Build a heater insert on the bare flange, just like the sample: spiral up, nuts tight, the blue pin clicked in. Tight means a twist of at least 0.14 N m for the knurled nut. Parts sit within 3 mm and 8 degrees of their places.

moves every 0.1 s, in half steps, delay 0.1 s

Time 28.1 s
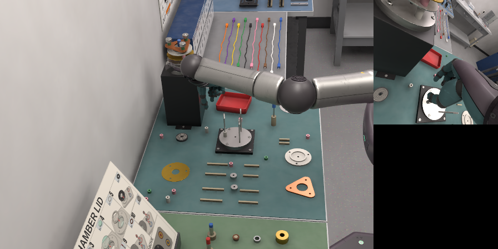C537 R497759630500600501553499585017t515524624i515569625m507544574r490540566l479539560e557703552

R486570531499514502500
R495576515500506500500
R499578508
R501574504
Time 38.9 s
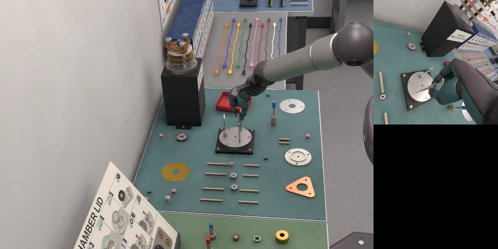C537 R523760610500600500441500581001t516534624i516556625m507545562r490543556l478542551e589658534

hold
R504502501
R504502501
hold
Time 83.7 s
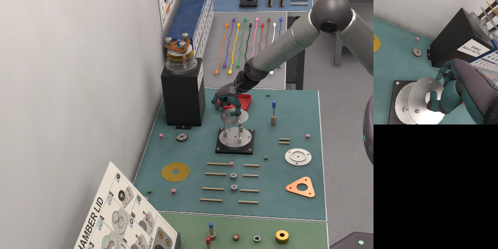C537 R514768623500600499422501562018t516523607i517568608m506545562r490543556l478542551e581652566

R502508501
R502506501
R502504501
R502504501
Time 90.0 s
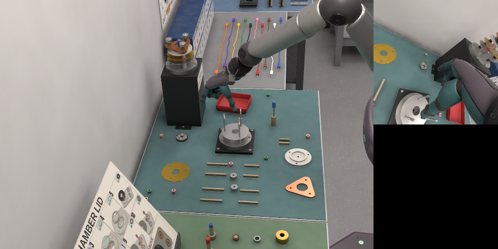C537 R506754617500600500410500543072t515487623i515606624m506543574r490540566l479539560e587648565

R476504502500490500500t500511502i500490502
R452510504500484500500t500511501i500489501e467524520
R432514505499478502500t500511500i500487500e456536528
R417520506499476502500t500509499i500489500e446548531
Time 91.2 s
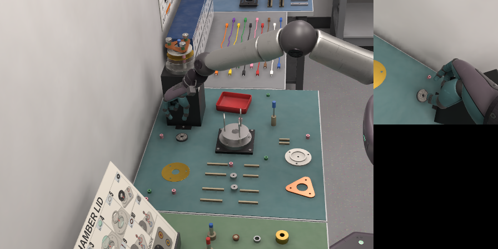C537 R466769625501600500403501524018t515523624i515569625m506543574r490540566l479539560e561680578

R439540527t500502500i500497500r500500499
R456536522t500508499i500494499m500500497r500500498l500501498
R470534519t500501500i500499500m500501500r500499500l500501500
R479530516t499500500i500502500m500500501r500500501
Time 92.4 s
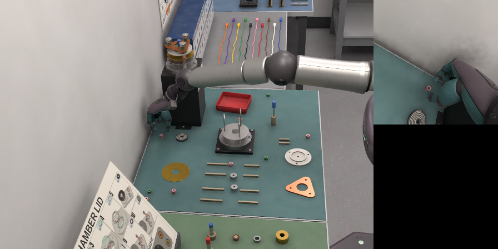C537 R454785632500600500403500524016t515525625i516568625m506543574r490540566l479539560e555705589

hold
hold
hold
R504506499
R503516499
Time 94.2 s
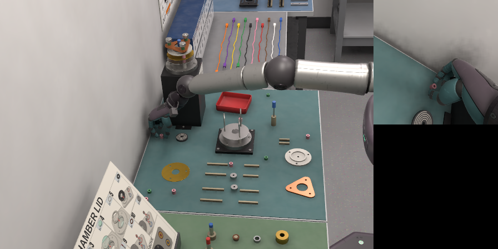C537 R454792632500600500403500524006t515532624i516564625m506543574r490540566l479539560e555709590

Rt500504500i500495500
Rt500504500i500495500
Rt500504500i501495500
Rt500503499i501496499
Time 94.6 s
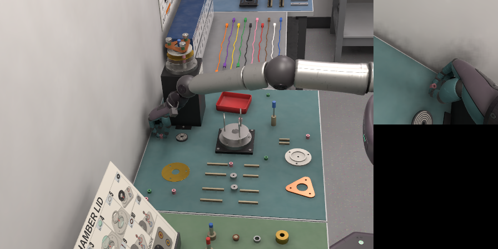C537 R454792632500600500403500524001t515535625i515560626m506543574r490540566l479539560e555709590

Rt501509497i502491497m500500497r500500498l500500498
Rt501514495i502487495r500500497
Rt501514495i502487495m500500497l501500497
Rt502515495i502486495m500500497r500500497
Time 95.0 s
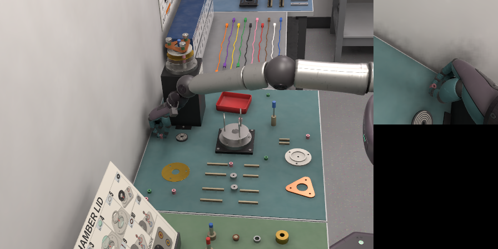C537 R454792632500600500403500524000t515536624i516558625m506543572r490540564l479539558e555709590

Rm500500497r500500497l501501498
Rm500500497l500500498
Rm500500497r500500497l500500498
hold
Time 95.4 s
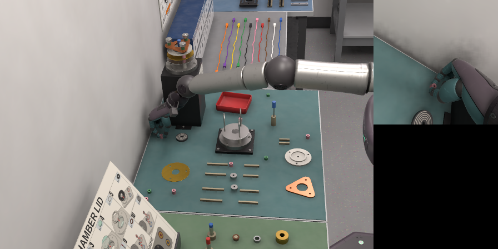C537 R454792632500600500403500524000t515537624i516558625m506544567r490540560l479540554e555709590

R502498501m500500497r500501497l500501498
R502492501
R502484501m500500497r500501498l500501498
R507470498e500482487
R513458494
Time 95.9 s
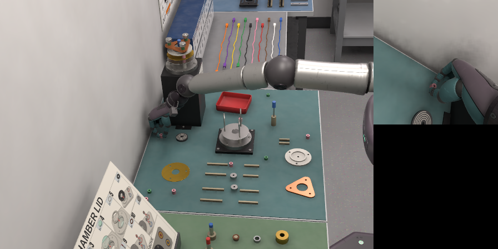C537 R454791632500600500403500524000t515537624i516558626m507544564r490541557l479541552e555708589

R526446488m500501499r499501499l500501499
R540436483
R555432473
R567430469r500501499
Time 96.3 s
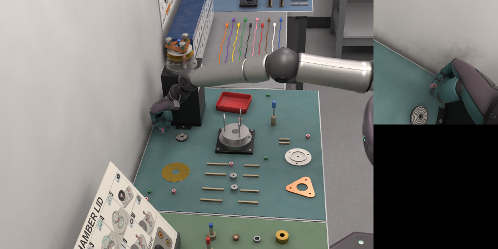C537 R458781630500600500403500524000t515537624i516558626m507545563r490542556l478542551e557693583

R571430468500498500500
R576430472500496500500e541396468
R580434474501492498500
R583436477501488498500
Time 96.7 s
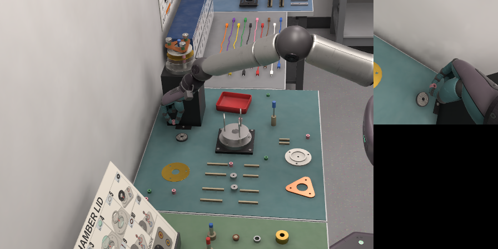C537 R470769624499600500403499523000t515537624i516558626m507545563r490543556l478542551e564673577

R586442480499484497500
R586446485498482499500
R589454490498478499500
R590464492500474500500
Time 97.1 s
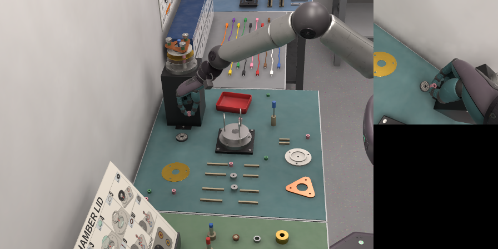C537 R485759621499600500401499514000t515537624i516558626m507545563r490543556l478542551e576657580

R593478496501468498500e559446536
R592490498499466497500e555458537
R585500499498468499500e543470535
R573506499498474499500e533478531
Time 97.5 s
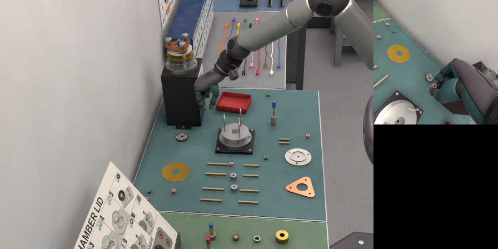C537 R501756620500600500400500495000t515537624i516558626m507545563r490543556l478542551e587648586

R551510500500482500500
R535512498t504514495
R520510499
R513506500
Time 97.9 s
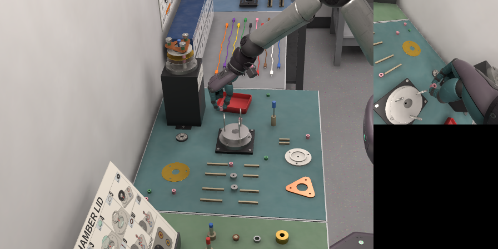C537 R510758619500600500401500485000t516537624i516558626m507545563r490543556l478542551e590646589

hold
R504500499498500499500t501514495
hold
hold
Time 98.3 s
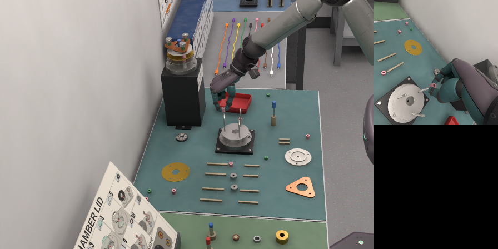C537 R511758619500600500401500484000t517537624i516559626m507545563r490543556l478542551e590646590

hold
R504502501
R504504501
R504508501
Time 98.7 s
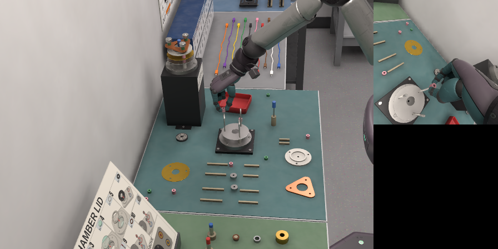C537 R511758619500600500401500484000t517537624i516559626m507545563r490543556l478542551e590646590

R504510501
R504510501
R502508501
R502504501
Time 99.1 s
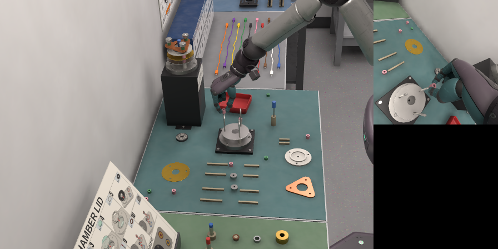C537 R511760619500600500401500484000t517537624i516559626m507545563r490543556l478542551e589647591

R502504501t500513495
hold
R503504499
R503504499
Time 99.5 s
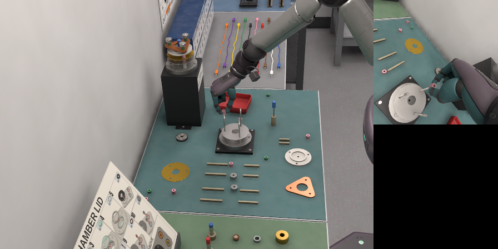C537 R511761619500600500401500485000t516537624i516559626m507545563r490543556l478542551e589647591

R503504499
R504504501
R504506501
R504508501
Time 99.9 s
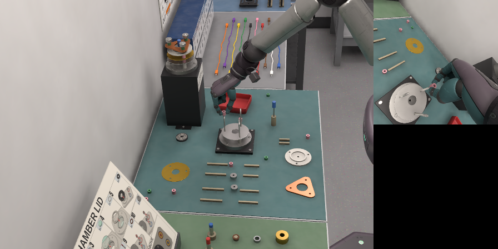C537 R511762619500600500401500484000t516537624i516559626m507545563r490543556l478542551e588648592

R502508501
R502508501
R502506501
R502506501
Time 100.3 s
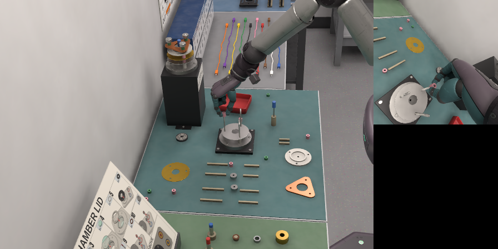C537 R511764619500600500401500485000t516537624i516559626m507545563r490543556l478542551e588649592

R502508501
hold
hold
R503500499
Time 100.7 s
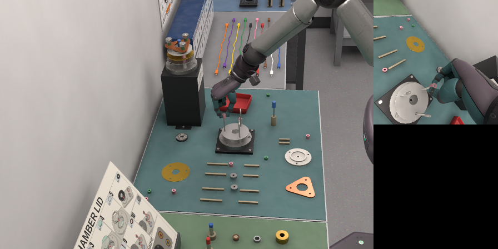C537 R511765619500600500401500484000t516537624i516559626m507545563r490543556l478542551e587649593

hold
hold
hold
hold
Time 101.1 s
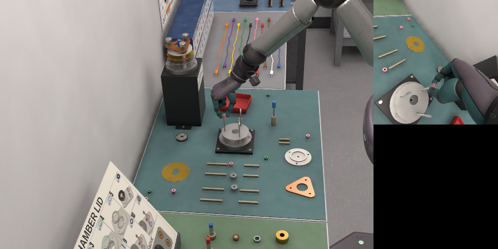C537 R511765619500600500401500485000t516537624i516559626m507545563r490543556l478542551e587649593

hold
hold
hold
Rt501507498i501492497
Rt501500500i500499500
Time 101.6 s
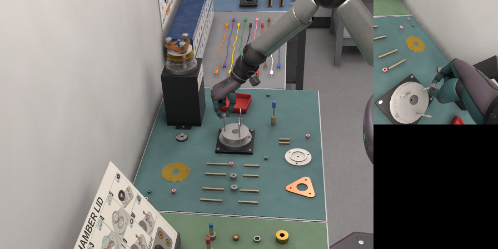C537 R511765619500600500401500484000t516537624i516559626m507545563r490543556l478542551e587649593

Rt500498500i500502500
Rt500496500i500504500
Rt499492500i499508500m500500502r500499502l500499501
Rt499492500i499508500m500499505r500497503l500500503
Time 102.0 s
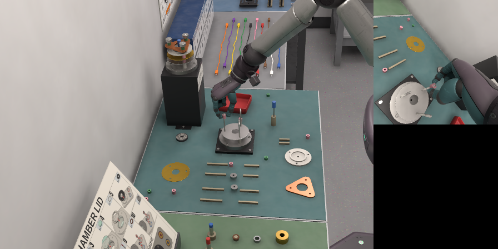C537 R511765619500600500401500484006t516532624i516563626m507545563r490542556l478542551e587649593

Ri499504500m500499504r500498506l500499504
Rm500499507r500499504
Rr500500503l501498505
Rm500500505r500500502
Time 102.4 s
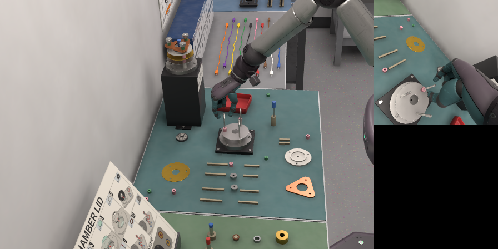C537 R511765619500600500401500484013t515527624i515568626m507543571r490540562l478540556e587649593

R502496501t500499500i500501499r500500502
R502492501m500500502r500500502l500500502
Ri500501500r500500502
R503494499r500500502
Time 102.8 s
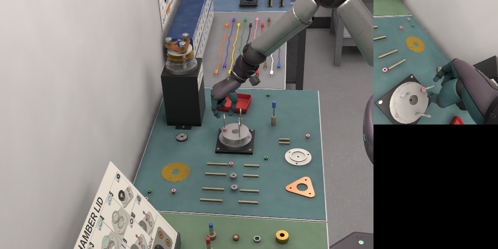C537 R511764619500600500401500484015t515526624i515568625m507543574r490540564l479539559e588649593

Rr500500502
hold
R502498501
hold
R502494501
R502488501
R501476498
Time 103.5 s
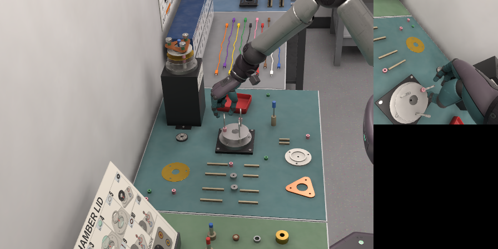C537 R511764619500600500401500485015t515526624i515569626m507543574r490540566l479539560e588648592

R498464495
R487460484
R471468468
R454478451
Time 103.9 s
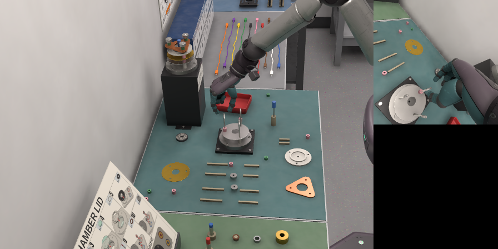C537 R510758618500600500401500485015t515526624i515569626m507543574r490540566l479539560e590646589

R438490437500502500500e472514454
R429496427
R426500424502502501500
R424498423502502501500
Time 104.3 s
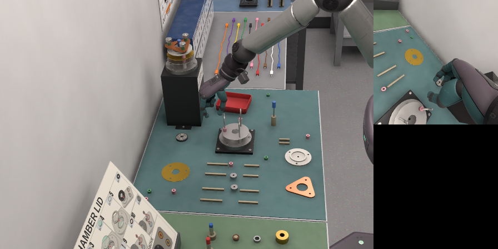C537 R498756606501600500401501485015t515526624i515569626m507543574r490540566l479539560e584649580

R424498423
R424498421499504502500
R424500423
R426506424
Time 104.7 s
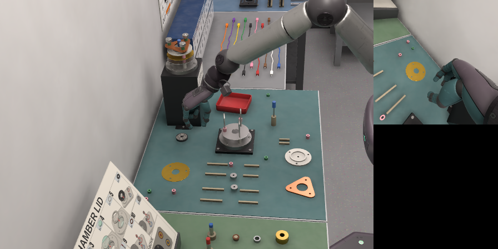C537 R485757593501600500401501487015t515526624i515569626m507543574r490540566l479539560e578655571

R425512426e458556440
R427524425500502500500e455564443
R429534427e455572448
R432542429e456576456
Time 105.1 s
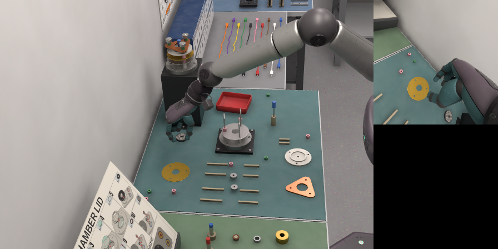C537 R471759579501600500401501488015t515526624i515569626m507543574r490540566l479539560e570666561

R434546431e459584462
R434546431e460590464
R434548431
R434546431499502502500
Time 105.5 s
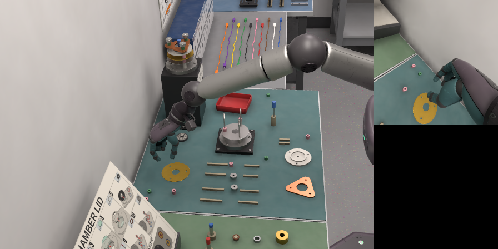C537 R458768566501600500401501488015t515526624i515569626m507543574r490540566l479539560e563681554

R433548433
R443548441
R455550454
R472548471
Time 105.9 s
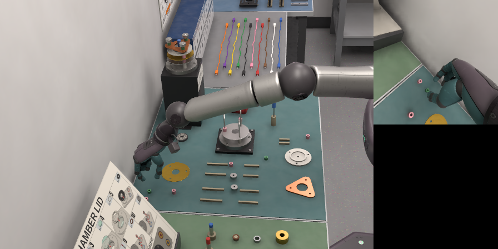C537 R447777555501600500401501489015t515526624i515569626m507543574r490540566l479539560e557700553

R487544484
R496534494
R500522500
R504512501
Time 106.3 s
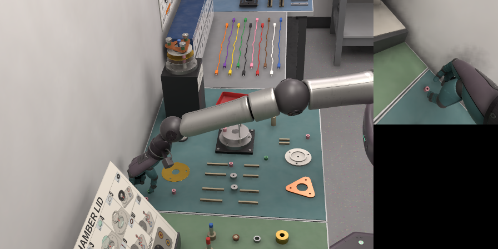C537 R444785551501600500401501489015t515526624i515569626m507543574r490540566l479539560e556708554

hold
hold
hold
hold
hold
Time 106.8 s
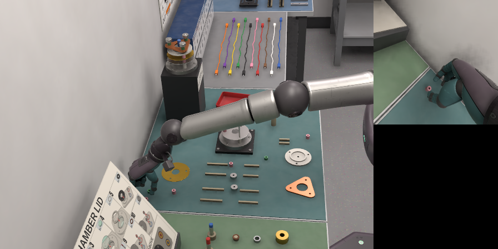C537 R444786551500600500401500489015t515526624i515569626m507543574r490540566l479539560e556709554

hold
R505498504
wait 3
R502504501
R504512501
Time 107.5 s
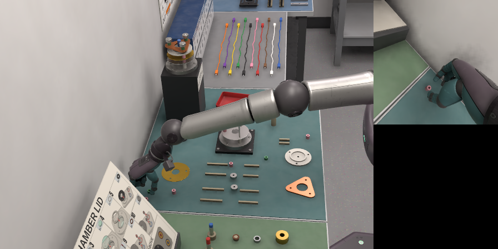C537 R444786552500600500401500489015t515526624i515569626m507543574r490540566l479539560e556708554

R504522501
R504526501
R502524501
R502516501
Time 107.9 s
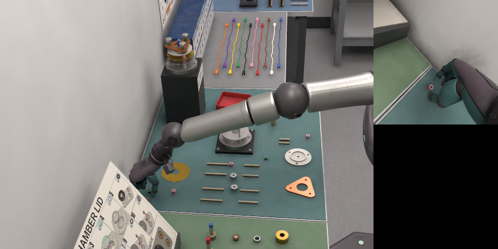C537 R444790552500600500401500489015t515526624i515569626m507543574r490540566l479539560e555712555

R504508501
R504502501
hold
Rt500504500i500495500
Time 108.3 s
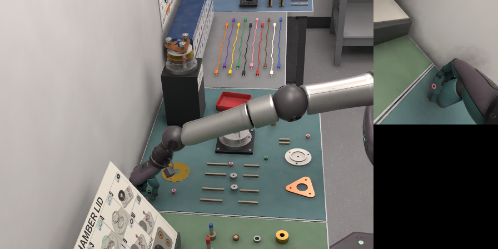C537 R444792552500600500401500489015t515526624i515569626m507543574r490540566l479539560e555713555

hold
Ri500495500
Rt500503500i500494500
Rt500503500i500494500
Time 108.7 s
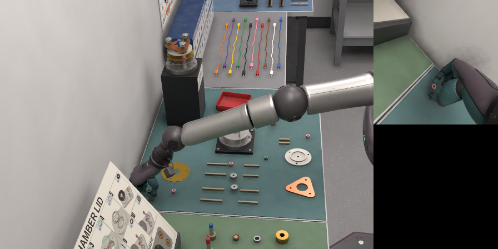C537 R444792552500600500401500489008t515530624i515563626m507543574r490540566l479539560e555713555

Rt500503500i501494500
Rt500503500i501494500
Rt500503500i501494500
Ri500496498
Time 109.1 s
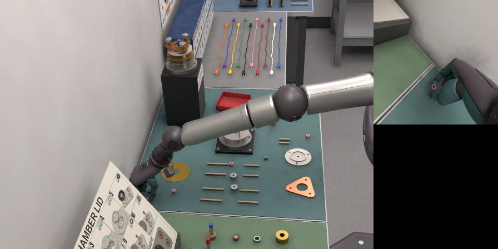C537 R444792552500600500401500489003t515532624i516557626m507543574r490540566l479539560e555713555

Rt500508497i501491496m500500498r500501498l500500498
Rt501514495i502487494m500500497r500500497l501500497
Rm500500497
Rt501514496i502487495m500500497r500500497l501501497
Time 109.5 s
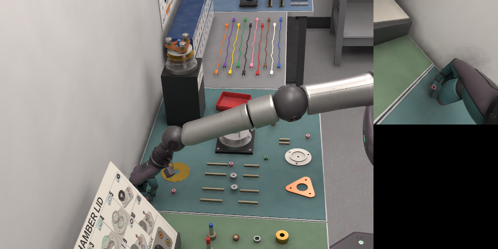C537 R444792552500600500401500489001t515534624i516556625m507543571r490540564l479539557e555713555

Rm500500497r500500497
Rm500500497l500500498
Rm500500497r500500497l500500498
hold
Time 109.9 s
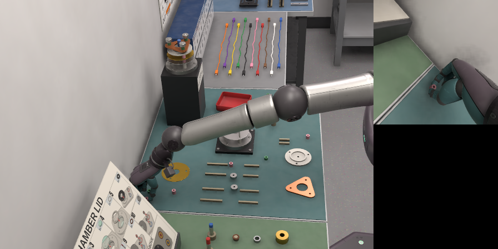C537 R444792552500600500401500489001t515534624i516556625m507543568r490540560l479540554e555713555

Rm500500497r500501497l500501498
R504496501
R504490501m500500497r500501498l500501498
R506482502
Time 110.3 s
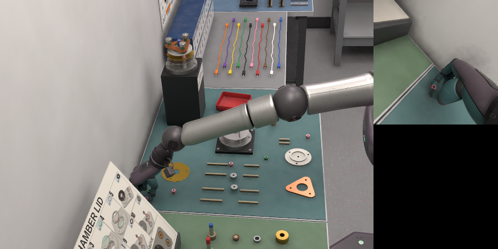C537 R444792552500600500401500489001t515534624i516556625m507544565r490541558l479541552e555713555

R509470505
R516458510m500501499r500501499
R530444522
R548438532500498500500
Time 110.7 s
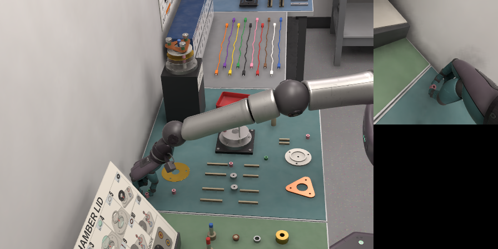C537 R446785553500600500401500489001t515534624i516556625m507544563r490542557l478541551e557704553

R563434544r499501499e529388491
R571436549500496500500e533388502
R577436552
R576436553500496500500
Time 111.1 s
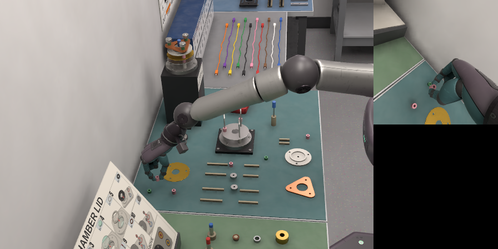C537 R457774561500600500401499488001t515534624i516556625m507545563r490542556l478542551e562683553

R576436553
R574436553501496498500
R576436555
R576438555
